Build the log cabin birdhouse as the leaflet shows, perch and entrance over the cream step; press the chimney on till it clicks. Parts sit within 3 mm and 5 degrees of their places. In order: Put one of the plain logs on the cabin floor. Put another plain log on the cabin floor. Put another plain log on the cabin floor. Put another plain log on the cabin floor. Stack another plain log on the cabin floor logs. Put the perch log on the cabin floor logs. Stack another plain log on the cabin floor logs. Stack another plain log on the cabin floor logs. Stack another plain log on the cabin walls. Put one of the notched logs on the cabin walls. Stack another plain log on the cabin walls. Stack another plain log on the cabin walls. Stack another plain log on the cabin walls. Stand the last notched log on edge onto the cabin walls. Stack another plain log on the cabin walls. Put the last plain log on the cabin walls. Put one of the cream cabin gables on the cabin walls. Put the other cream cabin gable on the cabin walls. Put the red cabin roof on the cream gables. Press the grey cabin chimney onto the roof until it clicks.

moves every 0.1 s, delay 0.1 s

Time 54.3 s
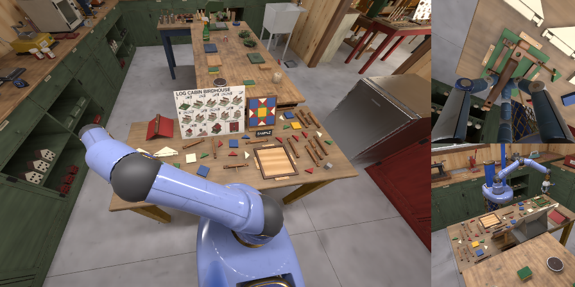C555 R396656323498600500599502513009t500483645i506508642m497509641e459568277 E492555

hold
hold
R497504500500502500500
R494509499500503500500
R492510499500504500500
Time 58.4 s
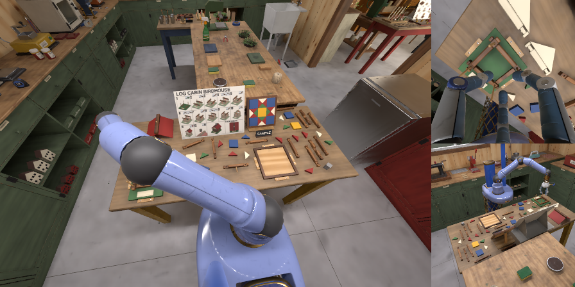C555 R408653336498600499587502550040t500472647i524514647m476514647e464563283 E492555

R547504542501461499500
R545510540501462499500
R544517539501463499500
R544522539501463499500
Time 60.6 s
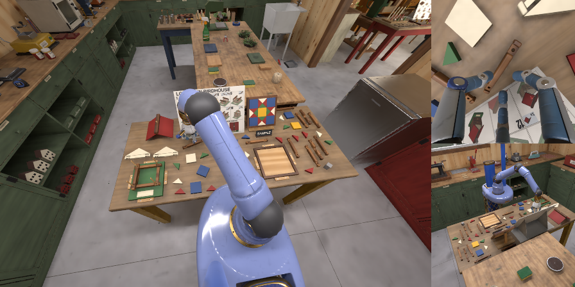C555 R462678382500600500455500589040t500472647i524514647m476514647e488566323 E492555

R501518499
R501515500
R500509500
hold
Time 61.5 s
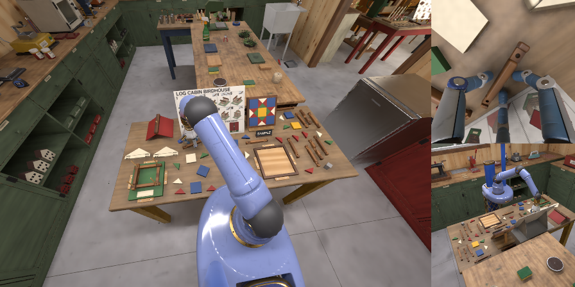C555 R462687381500600500456500590040t500472647i524514647m476514647e487571326 E492555

Rt500504498i496498498m505497498
Rt500513494i484491491m516490491
Rt500523487i473484481m526484481
R500497500t500530482i469480476m530481475
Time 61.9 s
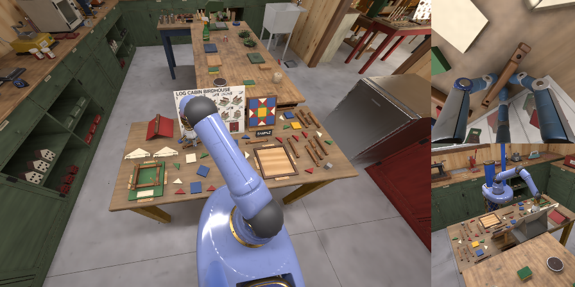C555 R462687381500600500456500590019t500481646i514509644m487509645e487571326 E492555

R499486499500499500500i476482479m524482478
R496474495500496500500m524481478
R485471482500483500500
R473475468500469499500
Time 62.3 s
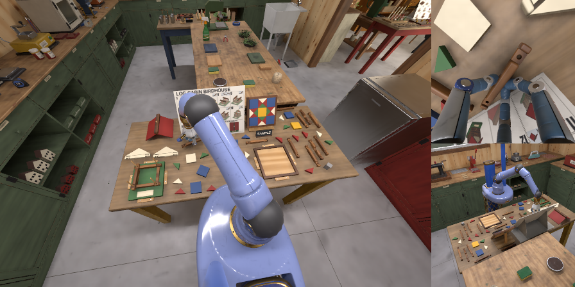C555 R461683381500600500455500589009t500482645i505508641m495508642e488567323 E492555

R466478462500461499500
R465478460499459499500
R465478459499459498500
R464478459499459498500
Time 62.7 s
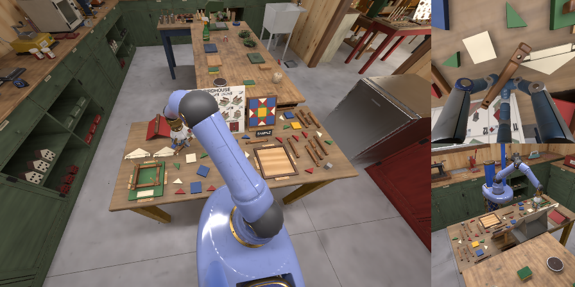C555 R448671365501600500415501553009t500482645i505508641m495508642e487559315 E492555

R464479459499461499500
R465479460500465499500
R465479460500476499500
R465481459499489500500
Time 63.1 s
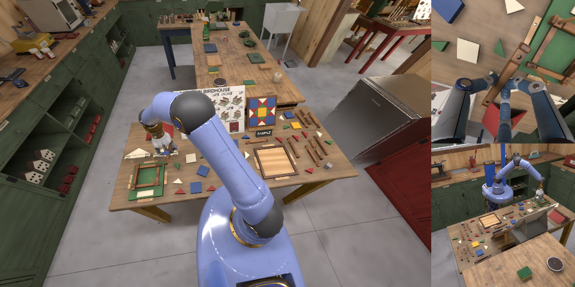C555 R432662348502600501400502497009t500482645i505508641m495508642e485554306 E492555

R466487461499497500500
R469493464
R478497474e488502486
R488499486
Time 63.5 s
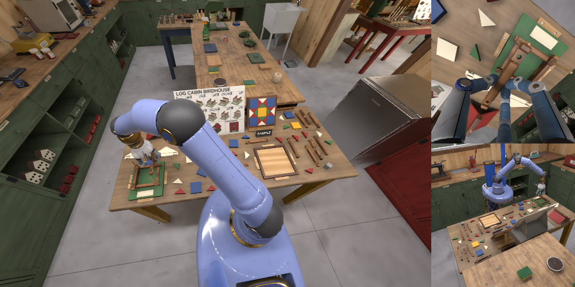C555 R418656331503600500401503486009t500482645i505508641m495508642e480554299 E492555

R494499494
R498500498
hold
hold
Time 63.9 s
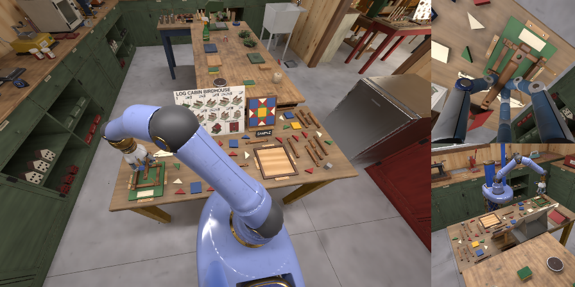C555 R414656327503600500401503487009t500482645i505508641m495508642e477554297 E492555

hold
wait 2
R502503500
R505507499501499500500
R506509499
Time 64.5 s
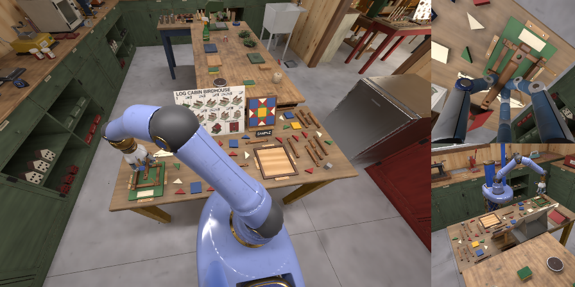C555 R415657327503600500401503487009t500482645i505508641m495508642e477554297 E492555

R505508500
R505508500
R504508500
R502508500501500501500
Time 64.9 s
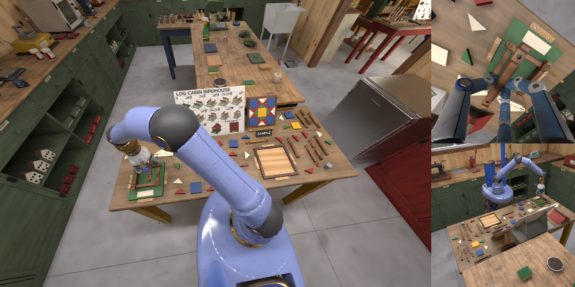C555 R417661326503600501401503486009t500482645i505508641m495508642e478554297 E492555

R500507500
R500507500500500500500
R500506500
R500504500
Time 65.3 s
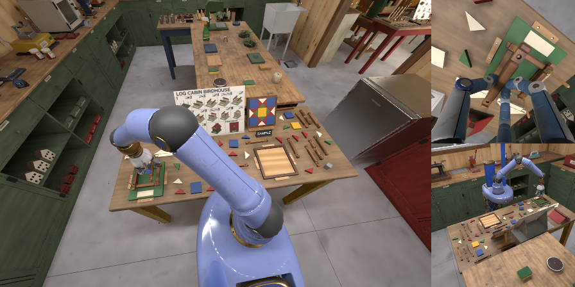C555 R417664326502600502401503486009t500482645i505508641m495508642e477555297 E492555

hold
hold
hold
R500512500
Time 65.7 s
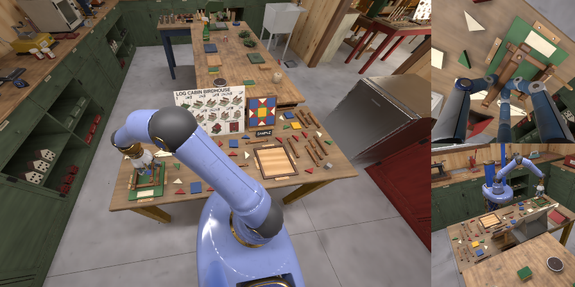C555 R417665326502600501401503486009t500482645i505508641m495508642e476556297 E492555

R500526500
R500533500
R500532500
R500525499
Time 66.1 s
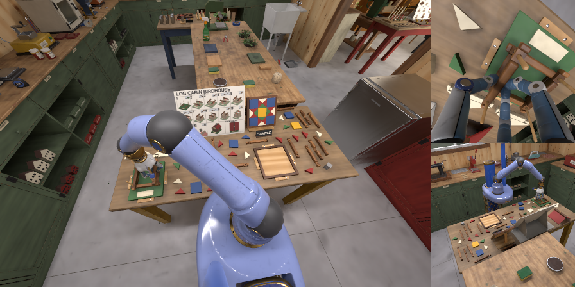C555 R417676326503600501401503486009t500482645i505508641m495508642e473560299 E492555

R500517499
R501509500
hold
hold
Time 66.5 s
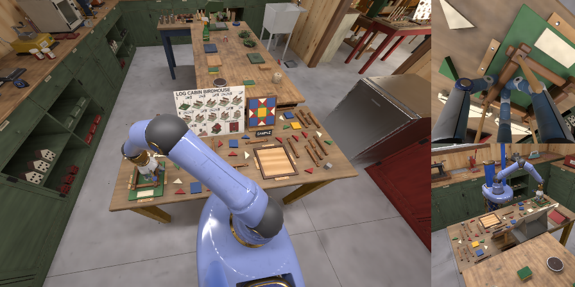C555 R417682326502600502401503486009t500483645i505509641m495508642e470564301 E492555

R500502500t500522487i482486485m518485484
Rt500508497i493495496m507494496
R499502500t500499500i500500501m500500501
Rt500499500i501501500m499501500
R499501500t500499499i501501499m499501499
R499497499t500499499i501501499m499501499
R499488499t500495500i506503501m493503501
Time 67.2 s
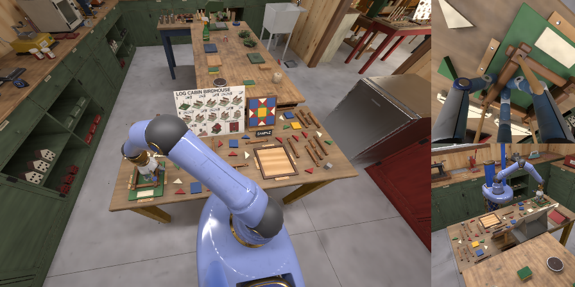C555 R417682326503600502401503486014t500480646i507510642m493510643e470564301 E492555

R499478500t500491501i512504504m488504503
R500465500t500491501i513503504m487503503
R501455500t500497501i510502503m490502503
R501451500t500501500i506501501
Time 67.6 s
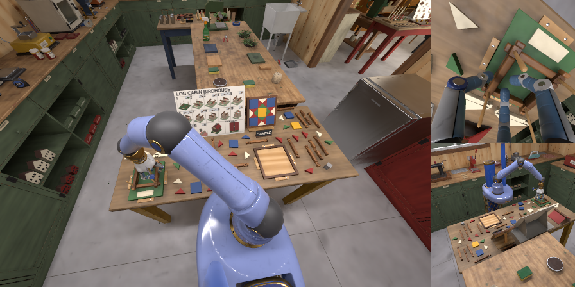C555 R417673326502600502401502486033t500471646i517513645m483513645e473560299 E492555

R504454502500501500500i504501501m496501501
R522470510500506500500
R542488518500512499500
R553500522499515499500
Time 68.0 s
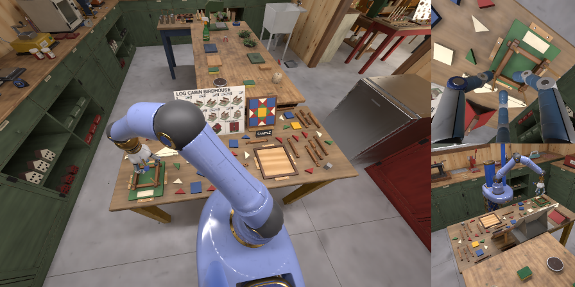C555 R421655328502600502401502490040t500472646i524514646m476514647e482550296 E492555

R556506523499516500500
R556508524500516500500
R557508524500517500500e520491503
R557508524499517500500e518493504
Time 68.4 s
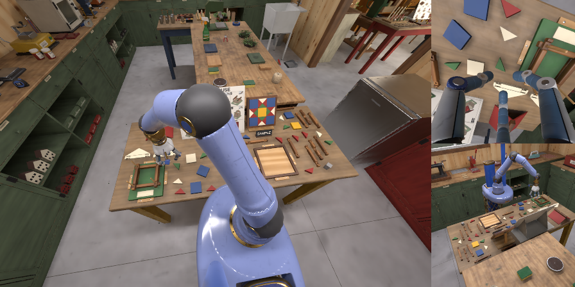C555 R444657338502600501401501513040t500472646i524514646m476514647e493543298 E492555

R556508524499516499500
R556508524500516499500
R557508524500516500500
R558508524500516500500
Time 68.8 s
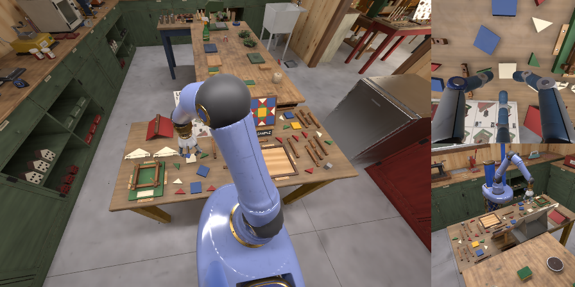C555 R469660348501600500407501537040t500472646i524514646m476514647e502541300 E492555

R557508523500516500500
R556508523500516499500
R557508524500516499500
R557508524501517500500
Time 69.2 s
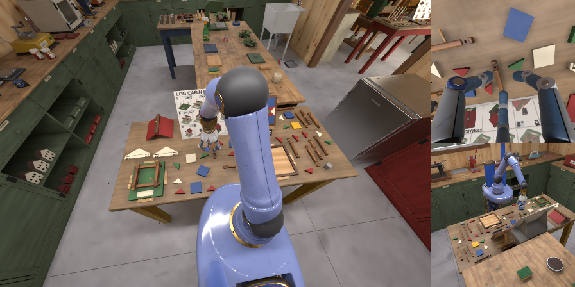C555 R493664358501600499419501559040t500472646i524514646m476514647e510541307 E492555

R556508523501517500500
R556508523500516500500
R556508524500516500500
R557508524501516500500
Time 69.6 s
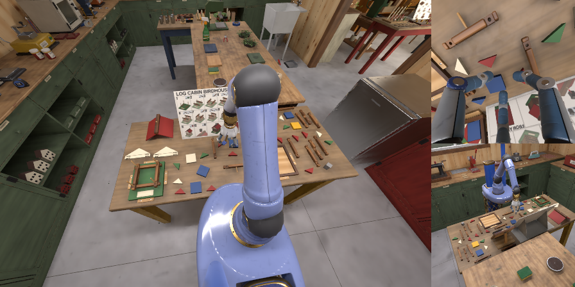C555 R518667369500600499436501577040t500472646i524514646m476514647e519544315 E492555

R557508523501516499500
R557508523501516499500
R556508524501516500500e520519520
R552507521501515500500
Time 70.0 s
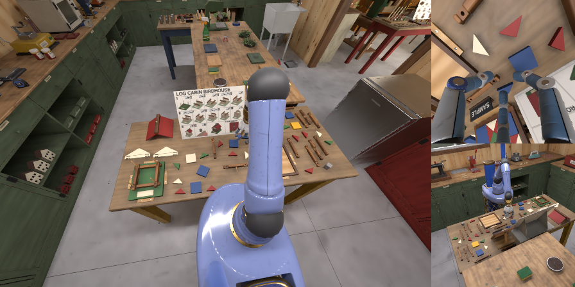C555 R543671379500600499457501590040t500472646i524514646m476514647e528551324 E492555

R545506518501513500500
R530504513501509500500
R516502507501505500500
R507500503501502499500
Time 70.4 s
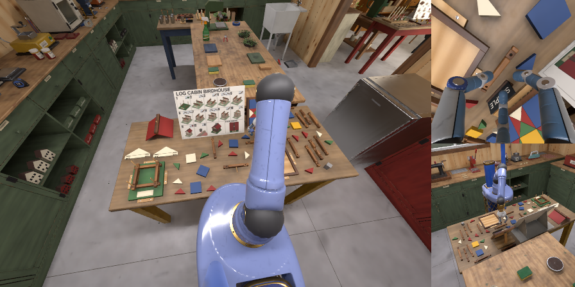C555 R561674387499600500475500597040t500472646i524514646m476514647e536558331 E492555

R503500501500501499500
hold
hold
hold
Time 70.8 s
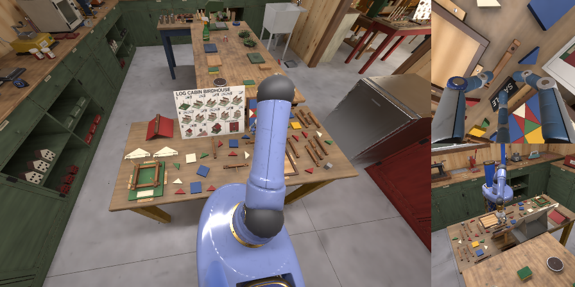C555 R563674388500600500477500597040t500472646i524514646m476514647e537559331 E492555

hold
hold
R500511498500503500500
R501522496500506500500
R501524496500505500500
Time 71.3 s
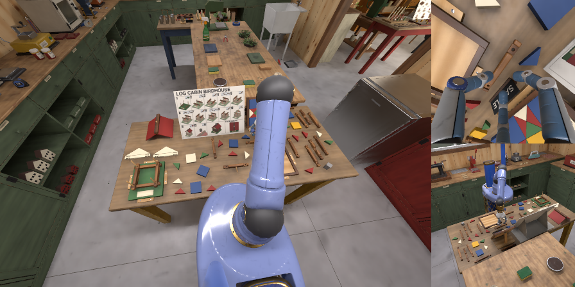C555 R563677387500600500480500598040t500472646i524514646m476514647e537560332 E492555

R500521497501503500500
R500517499
R500514500
R500509500500500500500
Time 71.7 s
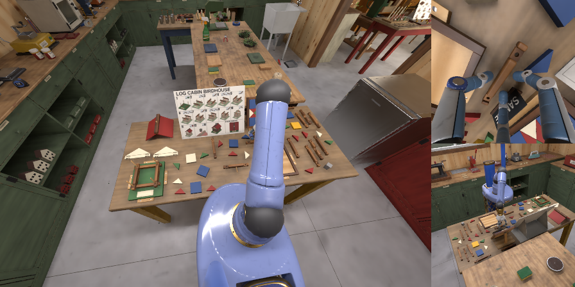C555 R564686386500600500484500599040t500472646i524514646m476514647e538564335 E492555

hold
hold
R500499500
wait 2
Rt500505500i496497500m505497500
Rt500511500i491494500m510494500
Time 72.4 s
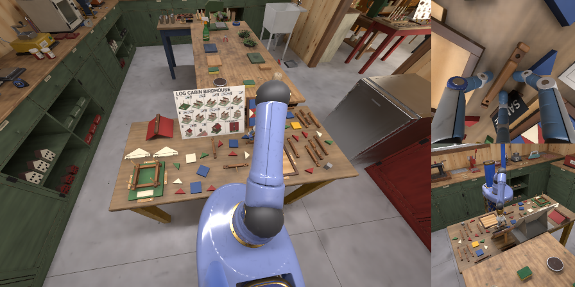C555 R564687386500600500484500599040t500472646i524514646m476514647e538566336 E492555

Rt500511500i490494500m510494500
Rt500503499i495497498m505497498
Rt500512494i484490491m516490491
Rt500524486i473483480m527483480
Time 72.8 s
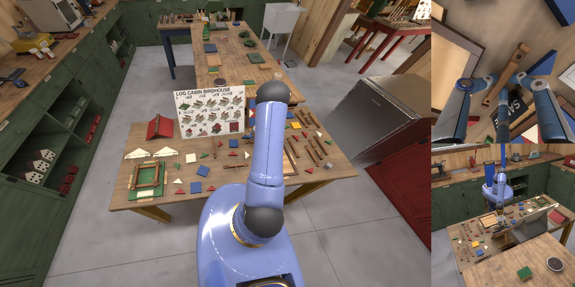C555 R564687386500600500484500599022t500480647i516510647m484510647e538565336 E492555

Rt500530481i471481475m529481475
Rt500531480i480482481m520482481
R497492499t500530482i476482478m524482478
R492477498t500529482
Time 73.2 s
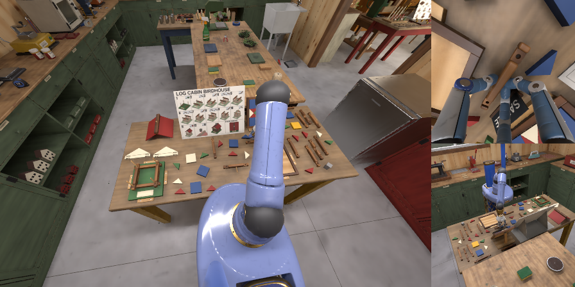C555 R564687386500600500484500599009t500482645i506508642m495508642e538565336 E492555

R478472494
R458479488
R444487485499501500500
R440489484
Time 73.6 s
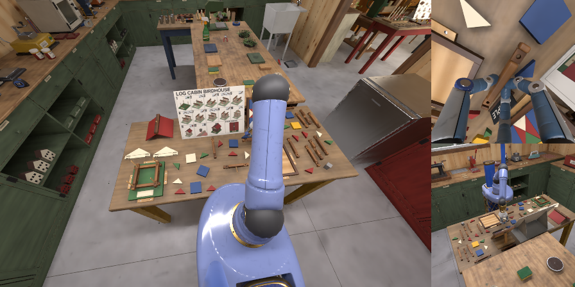C555 R553678384500600501484499599009t500483645i506508642m495508642e531557330 E492555

R440489483
R440489483
R439489484e467490481
R439489484
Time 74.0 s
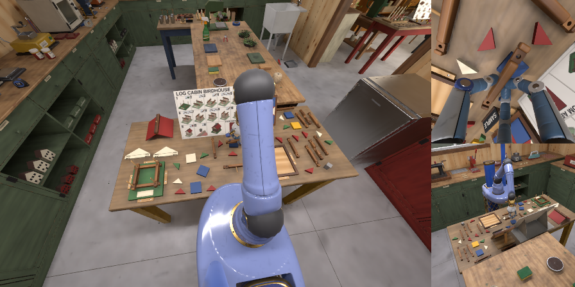C555 R528673376500600500485500599009t500483645i506508642m495508642e518550322 E492555

R439489483499500501500
R440489483
R440488484499500500500
R439489484
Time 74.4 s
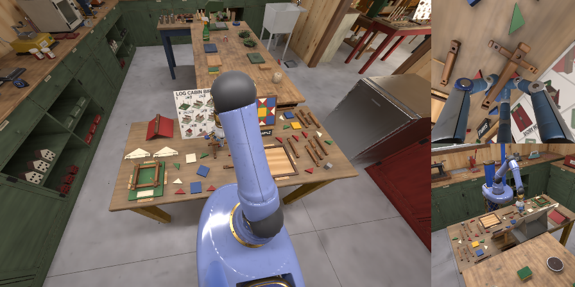C555 R501668369500600500485500599009t500483645i506508642m495509642e505547313 E492555

R439489483
R440489483499501501500
R440488483
R440489484
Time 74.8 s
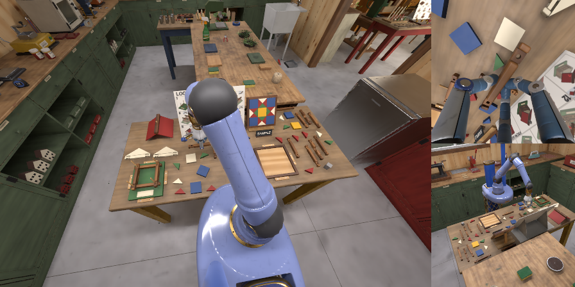C555 R475663362501600499486501599009t500483645i506508642m495509642e495547305 E492555

R440489483
R440489483e475510487
R440489484
R439490483
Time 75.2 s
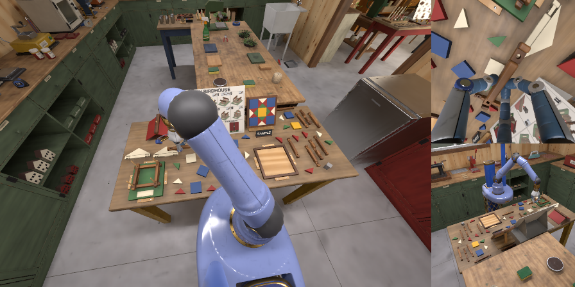C555 R449659355501600499486501599009t500483645i506508642m495509642e485550300 E492555

R440493483499500501500
R440497483
R442501484
R447502486
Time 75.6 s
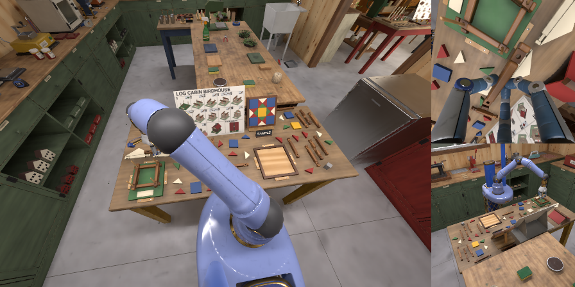C555 R422656347501600498486502599009t500483645i506508642m495509642e474558297 E492555

R459502489500501501500
R475501493
R488501497m523481477
R496500499
